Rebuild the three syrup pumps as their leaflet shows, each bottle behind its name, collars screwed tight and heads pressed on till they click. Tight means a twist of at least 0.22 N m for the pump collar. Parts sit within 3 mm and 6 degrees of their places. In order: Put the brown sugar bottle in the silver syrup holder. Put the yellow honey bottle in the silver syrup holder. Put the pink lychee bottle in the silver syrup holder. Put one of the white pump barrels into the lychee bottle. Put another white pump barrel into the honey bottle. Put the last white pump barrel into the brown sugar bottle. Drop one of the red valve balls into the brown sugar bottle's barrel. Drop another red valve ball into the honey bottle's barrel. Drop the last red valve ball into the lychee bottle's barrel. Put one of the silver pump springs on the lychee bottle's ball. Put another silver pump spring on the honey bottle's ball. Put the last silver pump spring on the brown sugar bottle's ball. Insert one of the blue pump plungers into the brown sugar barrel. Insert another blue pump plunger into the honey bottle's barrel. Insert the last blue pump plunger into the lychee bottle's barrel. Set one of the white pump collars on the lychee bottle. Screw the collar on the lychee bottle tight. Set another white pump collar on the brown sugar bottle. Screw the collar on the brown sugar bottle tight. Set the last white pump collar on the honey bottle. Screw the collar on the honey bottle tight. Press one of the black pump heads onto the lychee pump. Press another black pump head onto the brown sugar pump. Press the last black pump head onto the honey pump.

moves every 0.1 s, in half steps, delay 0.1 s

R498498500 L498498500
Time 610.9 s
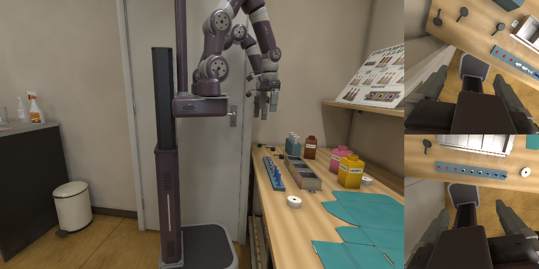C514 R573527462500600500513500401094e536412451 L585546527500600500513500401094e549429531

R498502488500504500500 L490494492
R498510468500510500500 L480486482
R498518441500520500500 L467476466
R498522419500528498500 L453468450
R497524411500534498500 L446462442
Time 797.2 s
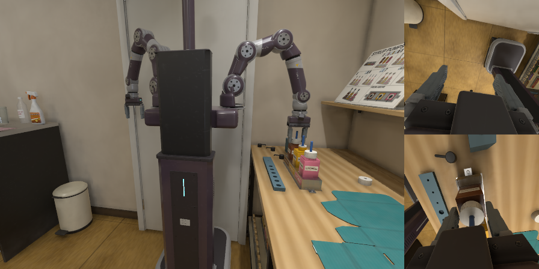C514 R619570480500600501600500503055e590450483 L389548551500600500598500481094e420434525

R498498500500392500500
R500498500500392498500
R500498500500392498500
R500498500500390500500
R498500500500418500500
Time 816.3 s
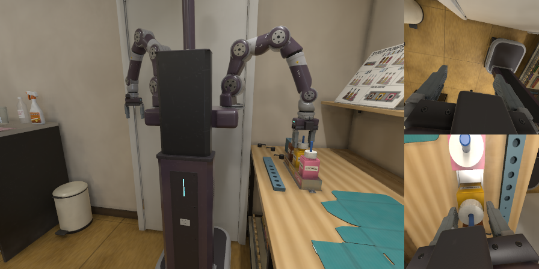C514 R614569456500600500402500478058e582451469 L389548551500600500598500481094e421435525

R498500500500400500500
R498500500500400500500
R500498500500402500500
R500498502500400500500
R500500500500400500500
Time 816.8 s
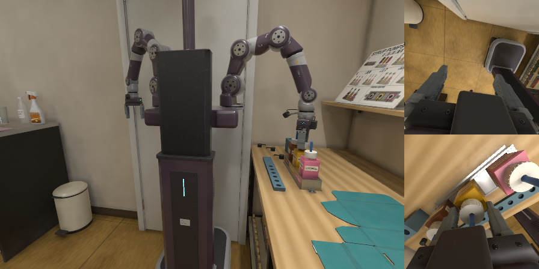C514 R614569456501600500454500411058e582451469 L389548551500600500598500481094e421435525

R498500500500400500500
R498498500498400500500
R500498500498400500500
R500498500500400500500
R500500500500400500500
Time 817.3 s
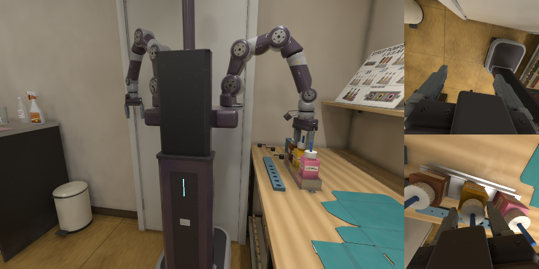C514 R614569455500600500548500412058e582451469 L389548551500600500598500481094e421435525

R500500502500400500500
R500498502500398500500
R498498500500406500500
R498500500500444500500
R498500500500482500500
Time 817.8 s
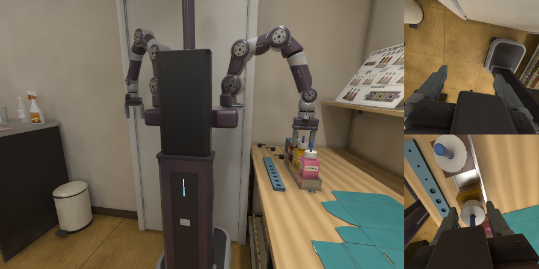C514 R614569456500600501597500476058e583451468 L389548551500600500598500481094e421435525

hold
hold
R500498502500458500500
R500500502500414498500
R500500500500402498500
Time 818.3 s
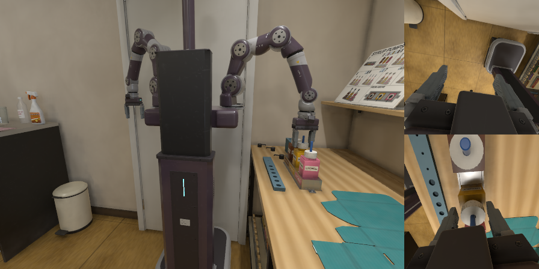C514 R614569456500600501600500510058e583451469 L389548551500600500598500481094e421435525

R500498500498398500500
R500498500498400500500
R500500500500406500500
R500500500500442500500
hold
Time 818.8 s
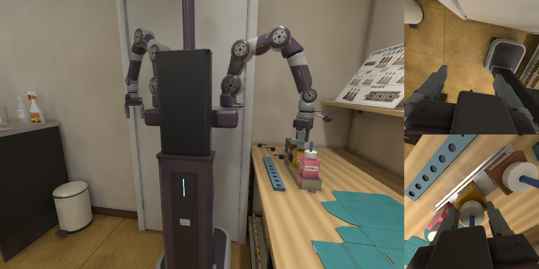C514 R614569455500600500560500580058e583451469 L389548551500600500598500481094e421435525

hold
R498498502500500500476
hold
R500498500
hold
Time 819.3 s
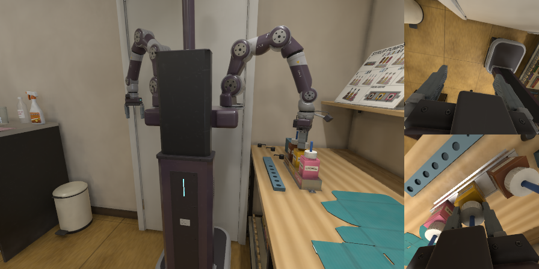C514 R614569456500600500559500581043e583451469 L389548551500600500598500481094e421435525

R500498500502508500500
R500498500500548500500
R500500502500588500500e495504503 Le500498500
R500500502500604498500
R500500502500608498500
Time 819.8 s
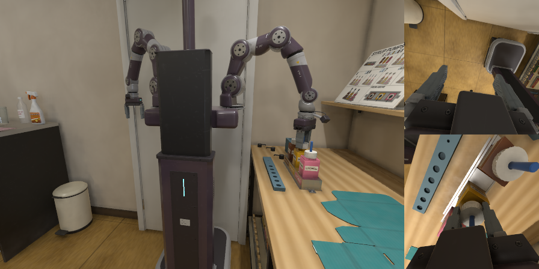C514 R614569456500600500593500537043e582451469 L389548551500600500598500481094e421435525

R500500500500608500500
R500500500500606500500
R498500500500608500500
R498500500500608502500
R498500500500608502500
